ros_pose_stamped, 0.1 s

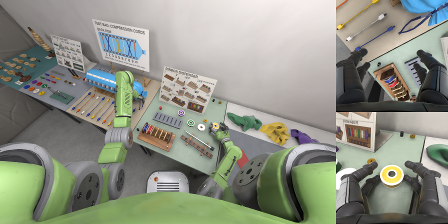R 484 -374 31, 91 4 -42, 4 -100 0, 59, tips 18 -39 146, 18 36 146, -18 36 146, -18 -37 146. L 585 244 169, 7 6 -100, 60 -80 0, 110, tips 18 63 147, 18 -63 147, -18 -62 147, -18 63 147. Base. Head 0 57. Camera 103 0 823, 54 0 -84, 0 -100 0
right_pose: {position: {x: 0.4842, y: -0.3744, z: 0.0309}, orientation: {x: -0.842, y: -0.017, z: -0.539, w: 0.012}}
right_gripper: {position: 0.0593}
right_thumb: {thumb_x: 0.0184, thumb_y: -0.0390, thumb_z: 0.1464}
right_index: {index_x: 0.0184, index_y: 0.0363, index_z: 0.1461}
right_middle: {middle_x: -0.0184, middle_y: 0.0358, middle_z: 0.1460}
right_ring: {ring_x: -0.0184, ring_y: -0.0367, ring_z: 0.1465}
left_pose: {position: {x: 0.5854, y: 0.2437, z: 0.1695}, orientation: {x: -0.947, y: -0.318, z: -0.042, w: 0.015}}
left_gripper: {position: 0.1099}
left_thumb: {thumb_x: 0.0183, thumb_y: 0.0632, thumb_z: 0.1469}
left_index: {index_x: 0.0184, index_y: -0.0627, index_z: 0.1468}
left_middle: {middle_x: -0.0184, middle_y: -0.0622, middle_z: 0.1469}
left_ring: {ring_x: -0.0184, ring_y: 0.0630, ring_z: 0.1471}
base: {forward: 0.0000, left: 0.0000, turn_left: 0.000}
head: {pan: 0.001, tilt: 0.999}

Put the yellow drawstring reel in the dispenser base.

right_pose: {position: {x: 0.4843, y: -0.3738, z: 0.0302}, orientation: {x: -0.842, y: -0.016, z: -0.538, w: 0.012}}
right_gripper: {position: 0.0683}
right_thumb: {thumb_x: 0.0184, thumb_y: -0.0422, thumb_z: 0.1468}
right_index: {index_x: 0.0184, index_y: 0.0422, index_z: 0.1464}
right_middle: {middle_x: -0.0184, middle_y: 0.0419, middle_z: 0.1463}
right_ring: {ring_x: -0.0184, ring_y: -0.0419, ring_z: 0.1468}
left_pose: {position: {x: 0.5854, y: 0.2438, z: 0.1695}, orientation: {x: -0.947, y: -0.318, z: -0.042, w: 0.015}}
left_gripper: {position: 0.1102}
left_index: {index_x: 0.0184, index_y: -0.0629, index_z: 0.1467}
left_middle: {middle_x: -0.0184, middle_y: -0.0617, middle_z: 0.1468}
left_ring: {ring_x: -0.0184, ring_y: 0.0633, ring_z: 0.1470}
base: {forward: 0.0000, left: -0.0001, turn_left: 0.000}
head: {pan: -0.001, tilt: 0.999}
